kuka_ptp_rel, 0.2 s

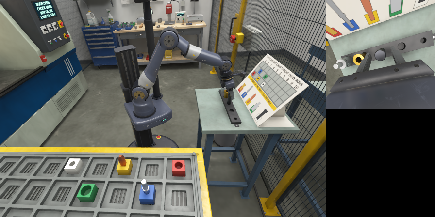R joints -61 38 74 0 49 1, 343 502 89, 16 29 -94, 86 -50 -1, 58. Torso joints 472. Base. Camera 945 -230 678, -73 31 -61, 44 89 -8

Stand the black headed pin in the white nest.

PTP_REL {A1 0.00, A2 0.89, A3 0.86, A4 0.01, A5 -1.76, A6 -0.01}
GRIP(45.5)
